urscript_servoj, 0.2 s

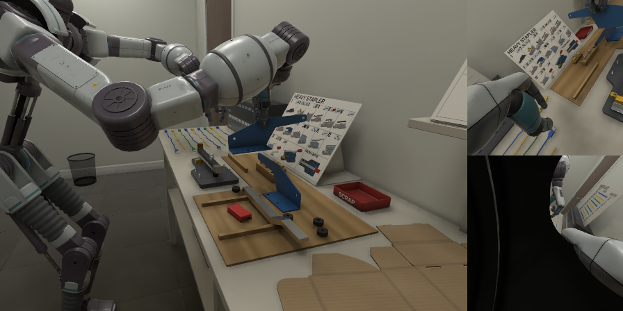R joints 80 39 -35 82 93 -100 -63, 753 -248 218, 0 1 -100, -13 99 1, 0, tips 23 48 153, 30 66 155, 7 66 155. L joints 115 57 -103 126 48 -61 67, 640 150 157, 0 0 -100, -97 26 0, 13, tips 22 -35 153, 23 -82 155, 8 -54 93. Torso joints 468. Camera 534 -1143 385, 14 95 -30, 99 -14 0
servoj([1.3978, 0.6795, -0.6185, 1.4348, 1.6291, -1.7406, -1.1074]) # right
rq_move(255) # right
set_thumb([0.023, 0.048, 0.153]) # right
set_index([0.030, 0.066, 0.155]) # right
set_middle([0.007, 0.066, 0.155]) # right
servoj([1.9991, 0.9989, -1.7994, 2.2078, 0.8405, -1.0659, 1.1647]) # left
rq_move(227) # left
set_thumb([0.022, -0.035, 0.153]) # left
set_index([0.023, -0.082, 0.155]) # left
set_middle([0.008, -0.054, 0.093]) # left
set_torso([0.468])

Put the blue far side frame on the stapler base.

servoj([1.4163, 0.6618, -0.6483, 1.4263, 1.6570, -1.8002, -1.1935]) # right
set_thumb([0.022, 0.067, 0.146]) # right
set_index([0.029, 0.052, 0.149]) # right
set_middle([0.007, 0.060, 0.152]) # right
servoj([1.9972, 0.9991, -1.8003, 2.2068, 0.8392, -1.0636, 1.1648]) # left
